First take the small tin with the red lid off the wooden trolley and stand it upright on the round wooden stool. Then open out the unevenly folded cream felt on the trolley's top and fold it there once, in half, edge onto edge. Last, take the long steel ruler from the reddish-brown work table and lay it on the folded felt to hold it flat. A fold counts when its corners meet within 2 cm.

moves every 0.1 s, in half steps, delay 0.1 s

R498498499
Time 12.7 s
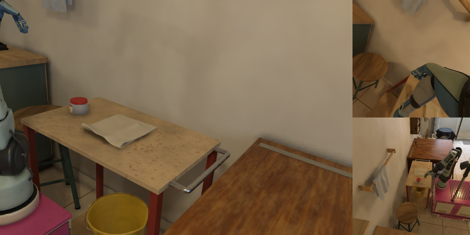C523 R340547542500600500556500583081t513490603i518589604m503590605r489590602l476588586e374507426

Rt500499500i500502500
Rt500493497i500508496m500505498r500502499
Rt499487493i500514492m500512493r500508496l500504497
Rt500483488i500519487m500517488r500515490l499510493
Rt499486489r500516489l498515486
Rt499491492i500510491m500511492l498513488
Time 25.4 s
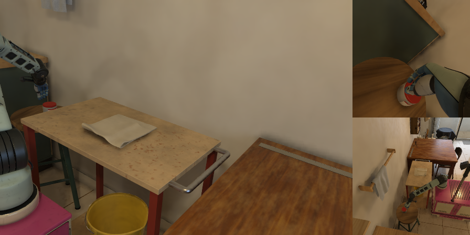C523 R325646626500600500464500593002t513537605i518559605m503545606r490555602l477555592e321550512

R512502526t500475500i500510500m500521500r500510500l499515500
R516506537t500470499i500521499m500522500r500517500l499519500
R516508540t500470499i500525500m500528500r500523500l500522496
R517508538t500472497i500523498m500529498r500527499l500523492
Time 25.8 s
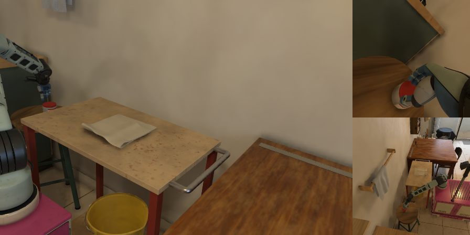C523 R327648632500600500464500593045t513510605i518570605m503567606r489566603l475571592e322553516

R514504536t500475494i500526492m500529493r500531492l501521489e505528528
R510502522t499476489i500521489m500526487r500526489l499522483e501520517
Rt498482488i500517489
Rt498489492i500511492m500510493r500509494
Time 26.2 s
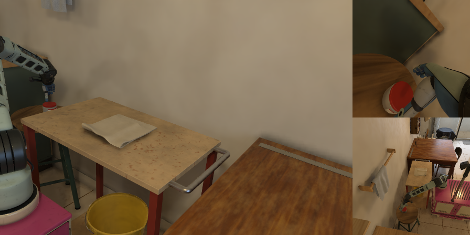C523 R330649638500600500464500593081t512478598i518600598m503602597r489601595l476598578e324559522

R500496497t501495496i500506496r500505496
hold
hold
Rt500500499
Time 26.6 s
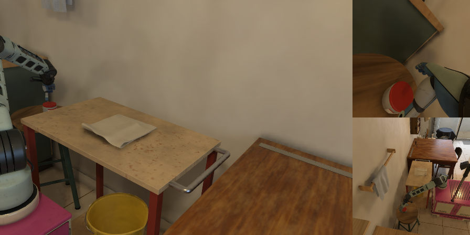C523 R330649638500600500464500593081t512471592i518608592m503608593r489608590l475603572e324559522

R503494497
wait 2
R500498497
hold
R500502497
R500514497
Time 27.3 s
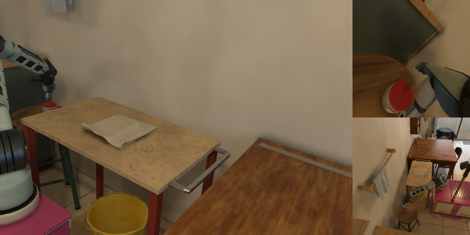C523 R330649638500600500464500593081t512471591i518608592m503608593r489608590l475603572e324559522

R501528498
R501540498
R501546498
R500544497e498520514
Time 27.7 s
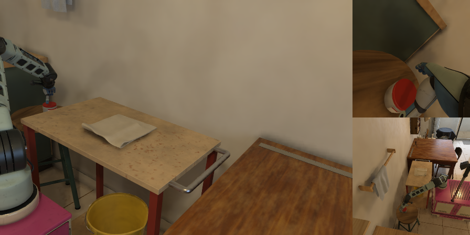C523 R331655638500600500464500593081t512471591i518608592m503608593r489608590l475603572e325561524

R500542497e497520513
R500534497e501516511
R501524498e501512508
R501510498
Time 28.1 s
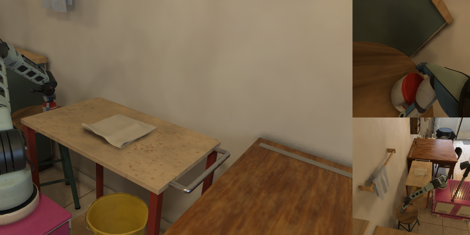C523 R330664638500600500464500593081t512471591i518608592m503608593r489608590l475603572e325565527

hold
hold
Rt500505504i500494504m500495504r500496504l502496505
hold
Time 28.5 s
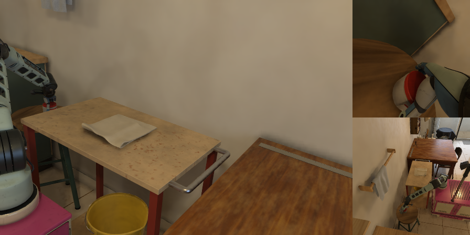C523 R331666638500600500464500593081t512471591i518608592m503608593r489608590l475603572e325566527

Ri500494504m500495504r500495504l501496505
Ri500496504m500495504r500494504l501496504
Ri500496503m500495504r500494504l500495504
Rt500501501i500495503m500495503r500494504l500495504
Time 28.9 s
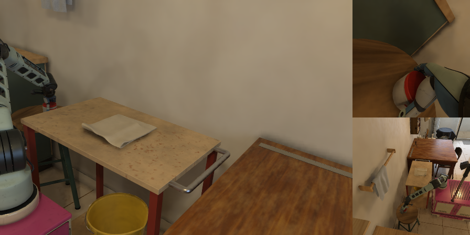C523 R330666638500600500464500593081t512476595i518601597m503602598r489602595l476597579e325566527

Rt500502502i500492504m500494503r500495503l500495504
Rt500504502i500495503m500494503r500495503l500495504
Rt500504503i500496503m500495503r500495503l500495504
Rt500505503i500496503m500496503r500495503l500494504
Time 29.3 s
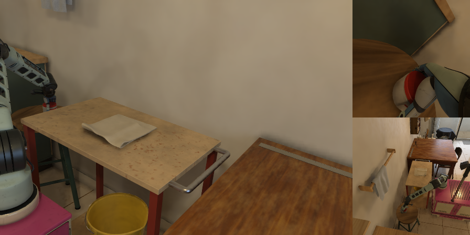C523 R330666638500600500464500593081t513479598i518594601m503595602r489595599l476591584e325566527

Ri500495503m500495503r500495502l500495503
Rt500504502i500498501m500495502r500494501
Rt500505503m500494501r500495501l500497502
Rt500506503i500501499m500495500r500494500l500499500
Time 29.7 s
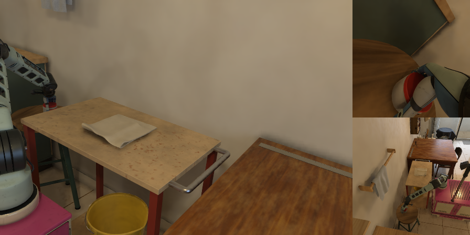C523 R330666638500600500464500593081t512484601i518591604m503589606r490588602l476585587e325566527

Rt500501501m500496500r500494500
Rt500501500m500496500l500496502
Rm500495500r500495500l500495502
Rr500494500l500495502
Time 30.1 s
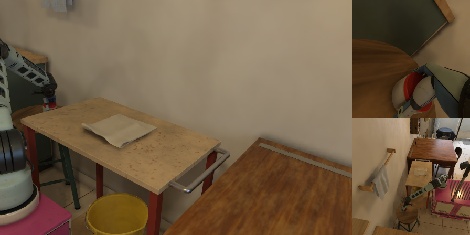C523 R330666638500600500464500593081t512482600i518591603m503583606r490582602l477581589e325565527

Rm500496500r500494500
Rm500495500r500494500l500493501
Rr500499500l500497501
Rt500517507i499494502m500499500r500502500l500505498
Rt500529509i499488504m500496500l500509497
Rt500539507i499483504m500492499l500505498
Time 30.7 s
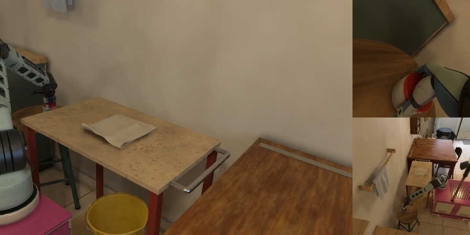C523 R330666638500600500464500593081t513480599i518591604m503579605r489577602l476574592e325565527

Rt500535506i499483504m500489500r500496501l500501500
Rm501487499r501491501
Rt499525502m501486499r501490501
Rm501487499l501500500
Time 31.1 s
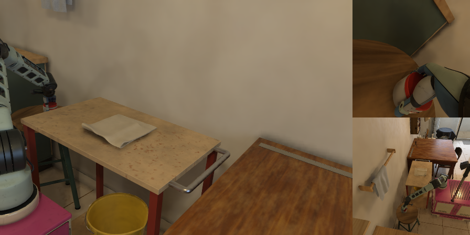C523 R330666638500600500464500593075t513496605i519587605m503581606r489580602l476581589e325565527

Rt498525502i498484503l501499500
R501496496
R501482496
R498470496t499524502i499490502m501487499
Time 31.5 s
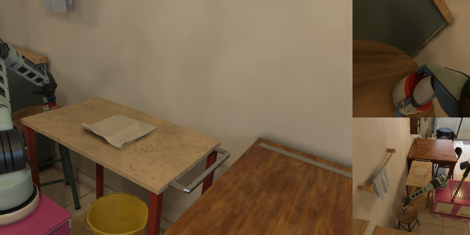C523 R330665638500600500464500593071t512497605i518582606m503580606r489579603l477580589e325565527

R495462490i499493501
R489464482
R481474470
R476488464t498521501i499495501r502491500e484480473
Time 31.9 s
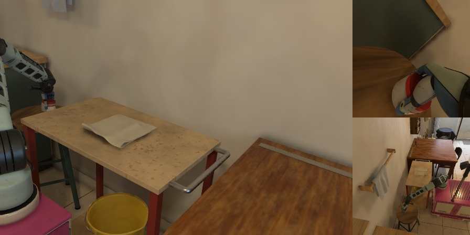C523 R329660636500600500464500593068t512499605i518580607m504580606r488579603l477580589e324561524

R477502465e484486479
R481512470e489494488
R490518484e494502498
R497518495e498508506
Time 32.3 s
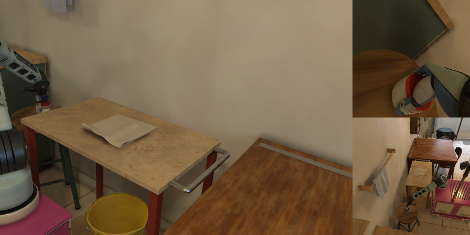C523 R324661629500600500464500593069t513499605i518581606m504580606r488579603l477580589e321558519

R500510497t497519501i499493501e500506506
Re500502500
hold
hold
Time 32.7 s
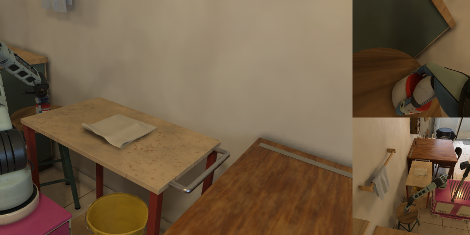C523 R324664629500600500464500593068t512499605i518579607m504579606r488579603l477580589e321559520

R500498497
R500502497
R501504498
R500494497
R501494498
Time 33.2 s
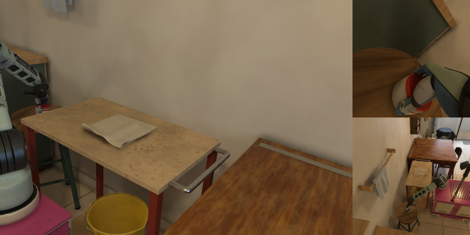C523 R323665629500600500464500593068t512499605i518579607m504579606r488579603l477580589e321559520

Ri499496501m500487500r503490500
hold
hold
hold
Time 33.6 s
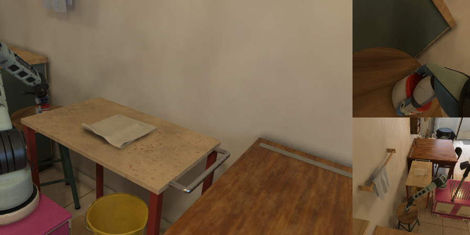C523 R324665629500600500464500593069t511499605i518581607m504579606r489579603l477580589e321559520

R500498497t499517501m500488499r502492500
Rt500508501i500497501m500495500r501496500
Rt500499500i500501500m500501500r500501500
Rt500499500i500501500m500502500r500502500l500502500
R503496497t500498500i499501500m500503500r500503500l500503499
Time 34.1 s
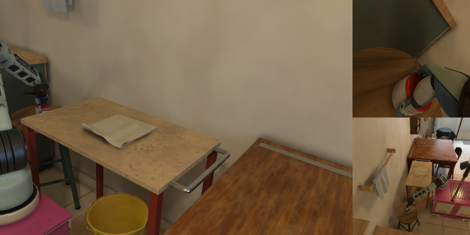C523 R323665629500600500464500593072t511497605i519583606m503579606r489579603l477580589e321559520

Rt500498500i499502499m500504500r500504500l500504498
Rt500493497i499510495m500512497r501511498l500509495
Rt501484492i499518489m500516494r501516495l500513491
Rt500484491i499520487m500514494l500512492
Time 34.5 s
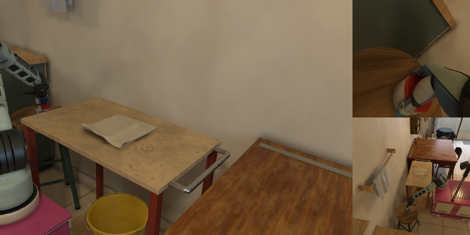C523 R324665629500600500464500593079t512492604i518584606m503583606r489583603l477584588e321559520

Rt500491495i500510493r500509495l500506495
Rt500499499i501501500m500503498l499503497
Rt501502501
hold
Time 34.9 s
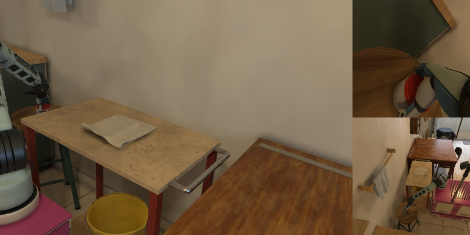C523 R324665629500600500464500593081t512479597i517602596m503599600r489599597l477596580e321559520

hold
hold
R498478499l500500501
R498454499
R500426497
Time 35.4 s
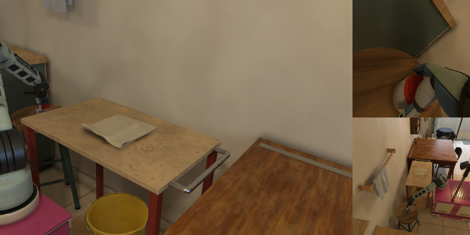C523 R324663629500600500464500593081t513480598i518599598m503599600r489600596l476597578e321558520

R501408496e499464467
R504396493e498460462
R512398486t500502501i500495503m500496502r500497502l500496503e504458459
R527406468t500511506i500487507m500488506r500489506l501490508e513448454
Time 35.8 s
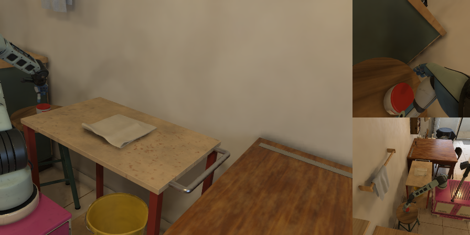C523 R324645628500600500464500593081t513480598i518599598m503599600r489600596l476597579e321551513

R542416451i500487506r500489506l501490507e524438447
R552432439i500486504m500489503r500489504l501490506e534434445
R560444433t500507503m500491501r500490501l500493504e538436443
R563446430t500508501i500495500m500495500r500494500e541438440
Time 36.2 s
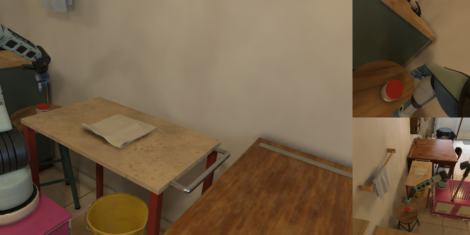C523 R332628619500600500464500593081t513490603i518585605m503587605r489589602l477586586e326538502

R562446427t500502500i500498500m500499500r500495500e545442438
R564448428t500511502i499493501m500496500r500498500e546446437
R560450430t500501500i499500500m500498500e549450437
R561450431i500501500e553452435
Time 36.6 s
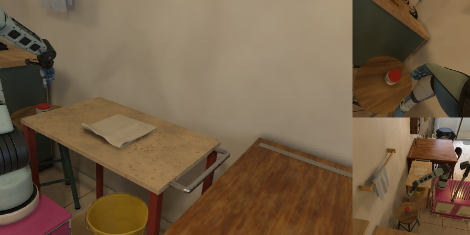C523 R345617603500600500464500593072t513496605i518579605m503582605r490581602l477582589e336525488

R564452428t500501500i501500500m500498500e557454433
R568456427t500515502i500492501m500495500e561458431
R568462427t500501500i500501500m500501500e567462431
R569470428m500502500e573466433
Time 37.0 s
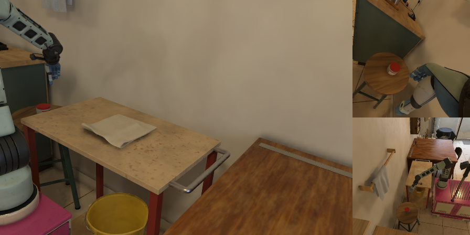C523 R357608590500600500464500593068t513498605i518578606m503579605r490581602l477582589e349515474

R572478428i500506499e581470433
R575484427t500496499e590476432
R578490427e601480431
R578496430
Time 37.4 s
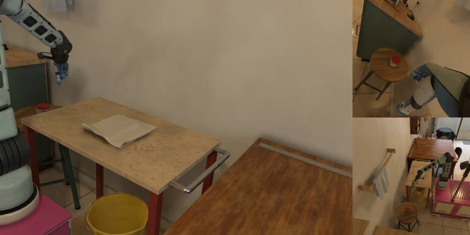C523 R373603574500600500464500593068t513499605i518580605m503580605r490581602l477582589e366508458

R578502430
R578504430
R578504430
R580504431
